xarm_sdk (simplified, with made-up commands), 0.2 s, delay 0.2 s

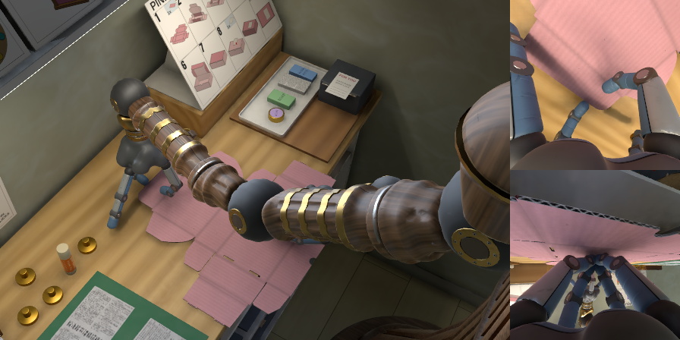R 464 -1 824, 73 25 -64, 20 81 55, 0, tips 0 -8 180, 9 1 181, -1 10 181, -11 1 179. L 775 68 819, -12 1 -99, -99 2 12, 42, tips 0 30 163, 144 0 159, 0 -31 164, -146 0 157. Base. Camera 122 736 1983, 32 -56 -77, -85 -53 4
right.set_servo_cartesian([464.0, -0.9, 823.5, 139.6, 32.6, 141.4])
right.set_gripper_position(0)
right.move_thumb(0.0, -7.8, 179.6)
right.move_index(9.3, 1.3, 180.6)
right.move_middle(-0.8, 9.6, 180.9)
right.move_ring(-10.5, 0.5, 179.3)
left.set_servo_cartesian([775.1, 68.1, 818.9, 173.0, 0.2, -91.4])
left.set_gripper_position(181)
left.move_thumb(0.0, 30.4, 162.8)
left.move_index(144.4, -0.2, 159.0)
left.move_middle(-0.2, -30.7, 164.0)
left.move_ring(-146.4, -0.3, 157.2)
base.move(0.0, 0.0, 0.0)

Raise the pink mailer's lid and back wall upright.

right.set_servo_cartesian([464.5, -1.0, 821.4, 139.8, 32.6, 141.4])
right.move_thumb(0.0, 16.9, 162.8)
right.move_index(-26.7, 0.1, 153.6)
right.move_middle(0.3, -26.4, 153.8)
right.move_ring(22.4, 0.5, 155.3)
left.set_servo_cartesian([769.4, 67.4, 829.9, 172.7, 0.2, -91.5])
left.set_gripper_position(173)
left.move_thumb(0.0, 30.7, 163.2)
left.move_index(147.8, -0.2, 155.6)
left.move_middle(-0.4, -29.5, 162.1)
left.move_ring(-147.1, -0.3, 157.1)
base.move(0.1, 0.0, 0.0)
